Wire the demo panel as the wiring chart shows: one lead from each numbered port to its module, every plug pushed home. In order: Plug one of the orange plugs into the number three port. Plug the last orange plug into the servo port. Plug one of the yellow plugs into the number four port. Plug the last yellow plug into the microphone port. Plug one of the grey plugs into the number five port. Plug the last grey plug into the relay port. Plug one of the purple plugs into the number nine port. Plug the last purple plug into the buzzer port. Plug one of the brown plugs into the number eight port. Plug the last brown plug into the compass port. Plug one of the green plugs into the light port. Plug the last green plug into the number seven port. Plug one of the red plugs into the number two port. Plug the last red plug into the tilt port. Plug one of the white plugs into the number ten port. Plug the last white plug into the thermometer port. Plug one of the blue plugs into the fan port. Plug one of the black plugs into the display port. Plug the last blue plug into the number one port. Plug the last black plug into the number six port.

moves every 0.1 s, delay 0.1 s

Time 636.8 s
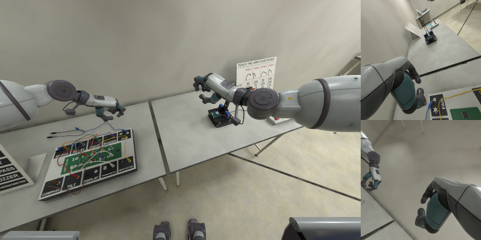C551 R517587360450571550450429550006t524539633i526577635m509554593e659530277 L409628360500600500418500443006t524461633i526423635m509446593e330543255 E500551

B490532500
B489534500
B488536500
B488538501
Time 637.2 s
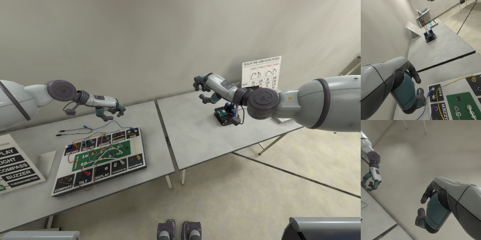C551 R517587360450571550450429550006t524539633i526577635m509554593e659530277 L409628360500600500418500443006t524461633i526423635m509446593e331543256 E500551

B488540500
B487540500
B487540500
B487540501
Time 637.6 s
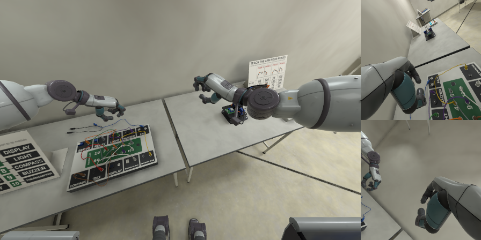C551 R517587360450571550450429550006t524539633i526577635m509554593e660530277 L409628360500600500418500443006t524461633i526423635m509446593e331543255 E500551

B488539501
B488537500
B489535500
B489533500
